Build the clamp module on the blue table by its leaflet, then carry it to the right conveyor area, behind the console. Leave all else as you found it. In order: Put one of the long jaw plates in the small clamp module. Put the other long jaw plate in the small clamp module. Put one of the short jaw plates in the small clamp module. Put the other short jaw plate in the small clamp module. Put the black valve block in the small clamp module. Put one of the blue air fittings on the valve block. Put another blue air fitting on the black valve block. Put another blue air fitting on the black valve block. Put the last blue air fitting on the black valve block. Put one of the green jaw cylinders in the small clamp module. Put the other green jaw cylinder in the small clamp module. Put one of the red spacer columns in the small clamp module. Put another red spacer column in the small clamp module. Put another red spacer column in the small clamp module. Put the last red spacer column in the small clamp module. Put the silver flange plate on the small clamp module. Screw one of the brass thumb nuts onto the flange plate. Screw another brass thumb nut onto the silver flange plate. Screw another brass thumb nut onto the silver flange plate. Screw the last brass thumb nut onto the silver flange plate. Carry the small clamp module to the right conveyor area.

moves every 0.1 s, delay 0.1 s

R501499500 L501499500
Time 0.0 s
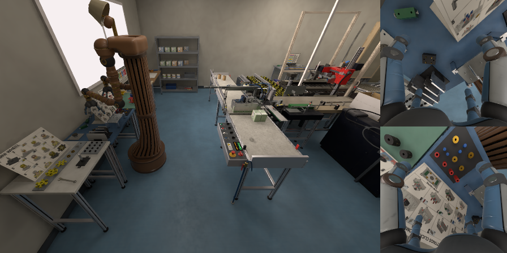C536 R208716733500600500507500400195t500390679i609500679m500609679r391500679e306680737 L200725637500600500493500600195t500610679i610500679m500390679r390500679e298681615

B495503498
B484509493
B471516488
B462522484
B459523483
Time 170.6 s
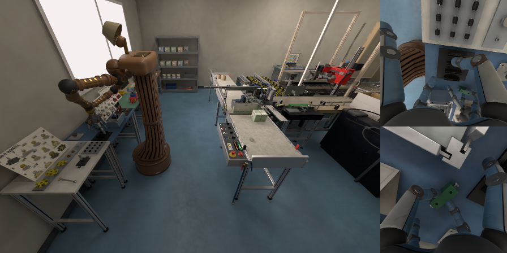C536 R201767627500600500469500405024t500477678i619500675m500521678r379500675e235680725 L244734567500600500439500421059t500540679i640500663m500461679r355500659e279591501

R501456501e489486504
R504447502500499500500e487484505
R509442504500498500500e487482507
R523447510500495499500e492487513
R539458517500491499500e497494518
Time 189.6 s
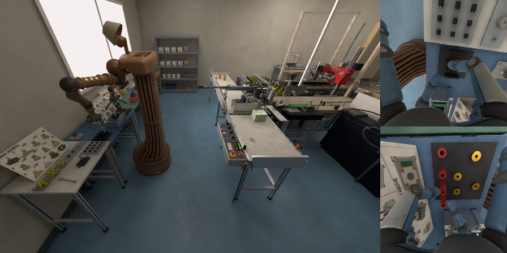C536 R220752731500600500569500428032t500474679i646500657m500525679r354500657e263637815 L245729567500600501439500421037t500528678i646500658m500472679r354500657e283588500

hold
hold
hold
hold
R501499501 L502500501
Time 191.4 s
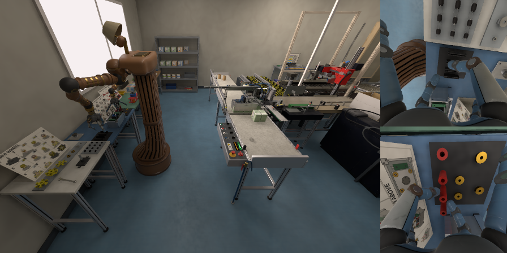C536 R220759732500600500569500428032t500474679i646500657m500526679r354500657e263641814 L245730567500600500439500421037t500528678i646500658m500472679r354500657e282588500

Rt500503500m500497500
R501499501t500505500m500495500
Rt500505500m500495500
Rt500505500m500494500
Rt500505500m500494500
Rt500505500m500494500
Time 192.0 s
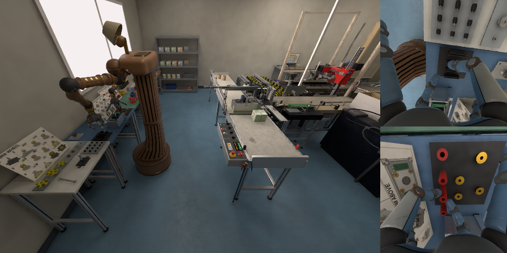C536 R220759732500600500569500428019t500480679i646500657m500520679r354500657e263641814 L245730567500600500439500421037t500528678i646500658m500472679r354500657e282588500

Rt500501500m500498499
Rt500507495i497500503m500489493r503500503
Rt500514491i493500506m500479486r507500506
Rt500518489i493500506m500474483r507500506
Ri492500506r508500506
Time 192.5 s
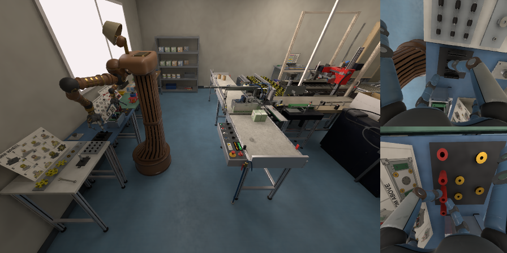C536 R220759732500600500569500428014t500483678i642500661m500516678r358500661e263641814 L245730567500600500439500421037t500528678i646500658m500472679r354500657e282588500

Ri492500506r508500506
Rt500512493i492500506m500483490r508500506
Rt500507496i492500505m499490494r508500505
Ri492500505r508500505
Ri492500505r508500505
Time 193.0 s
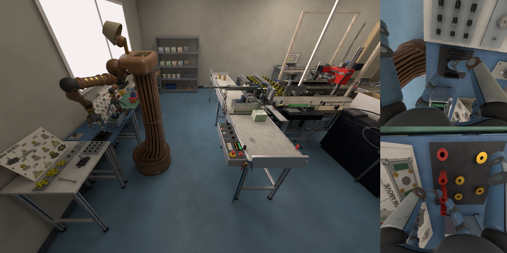C536 R220759732500600500569500428015t500483678i630500670m500517678r370500670e263641814 L245730567500600500439500421037t500528678i646500658m500472679r354500657e282588500

R501498500i492500505r508500505
R501490500i493500504r507500504
R501479501
R501467501
R502458497
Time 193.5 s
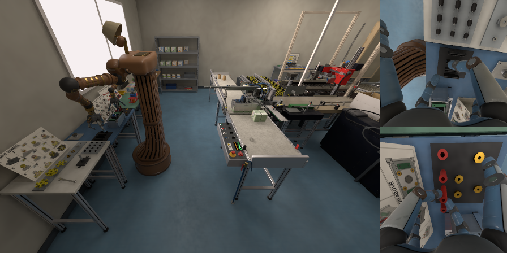C536 R220753732500600500569500428015t500483678i620500676m500517678r380500676e264636816 L245730567500600500439500421037t500528678i646500658m500472679r354500657e282588500

R505454483t500508496i498500500m500487494r502500500
R507454468t500510494m500485492
R509459457t500512493i498500501m500482490r502500501
R511465449t500514492i498500501m500480488r502500501e463495474
R511469446t500515491m500477486
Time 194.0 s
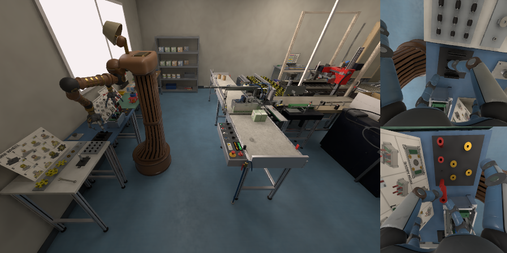C536 R223729717499600500569500428014t500483678i618500676m500517678r382500676e252628810 L245730567500600500439500421037t500528678i646500658m500472679r354500657e282588500

R511472445t500517490m500475484
R513474444
R513475446
R512479451e466501457
R509486459e472499461
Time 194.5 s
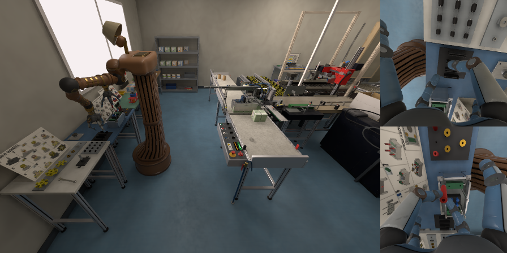C536 R229714687500600500569500428013t500484678i616500677m502516678r384500677e231630787 L245730567500600500439500421037t500528678i646500658m500472679r354500657e282588500

R506499475m496476485e485505475
R503509490
R502508498
R502503501
hold
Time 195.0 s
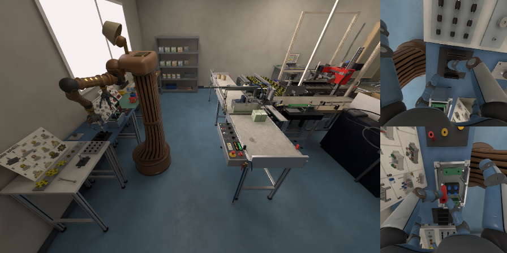C536 R231714676500600500569500428013t500484678i616500677m502517678r384500677e226632779 L245730567500600500439500421037t500528678i646500658m500472679r354500657e282588500

hold
hold
hold
hold
R500500502
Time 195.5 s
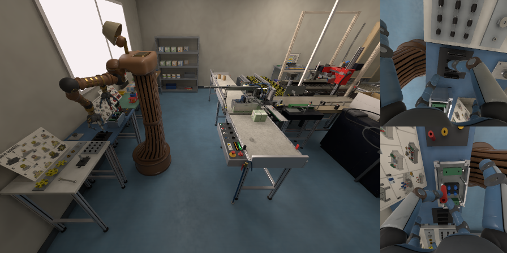C536 R231715676500600500569500428013t500484678i616500677m502517678r384500677e226632780 L245730567500600500439500421037t500528678i646500658m500472679r354500657e282588500

hold
hold
L501499501
hold
Rt501516490m496475484
hold
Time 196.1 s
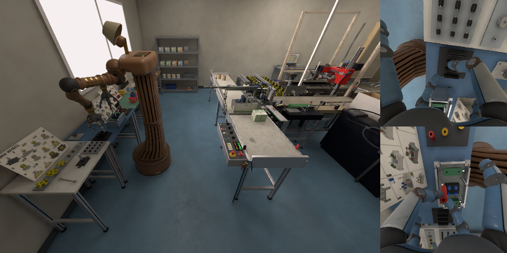C536 R230715677500600500569500428013t500484678i616500677m501516678r384500677e227632780 L245730567500600500439500421037t500528678i646500658m500472679r354500657e282588500

hold
hold
R501500502
R500502502499500500500
R499503501
R499504501499500500500
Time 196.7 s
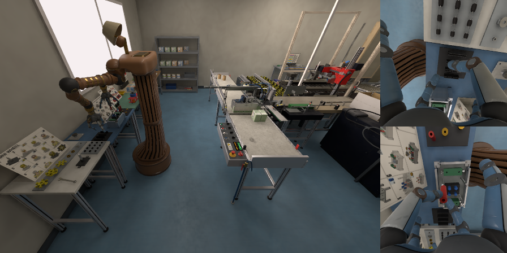C536 R230716677500600499569499428013t500484678i616500677m501516678r384500677e227633780 L245730567500600500439500421037t500528678i646500658m500472679r354500657e282588500

R499504501499500500500
R500504501499500500500
R500504501
R501504502
R501503502t501516491m496475485
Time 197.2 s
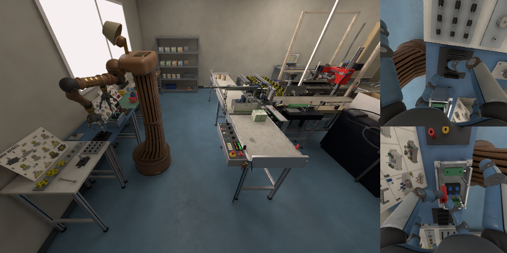C536 R229718677500600498569498428013t500484678i616500677m501516678r384500677e228634781 L245730567500600500439500421037t500528678i646500658m500472679r354500657e282588500

hold
hold
hold
R502502501t501511493i497500501m498483490r503500501
R502506501t501507496m499490494
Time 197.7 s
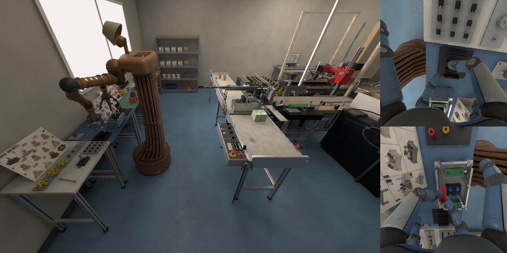C536 R229719677500600498569498428013t500483678i616500677m498516678r384500677e228635781 L245730567500600500439500421037t500528678i646500658m500472679r354500657e282588500

R501510501t501507496i498500501r502500501
R501513501t501508496i501500500m501490494r499500500
R501518500t501507496
R501523501
R501526501t501508496m500488494
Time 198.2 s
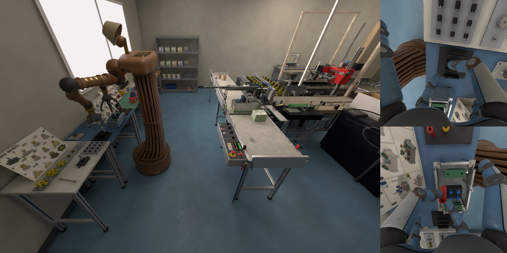C536 R229727677501600498569498428014t500483678i615500678m499517678r385500678e229640780 L245730567500600500439500421037t500528678i646500658m500472679r354500657e282588500

R501526501m499489494
R501523501m499488494
R501519501t501507496m499489494
R501513501t500509495m499486493
R501508501t500507496m499489494e499501498
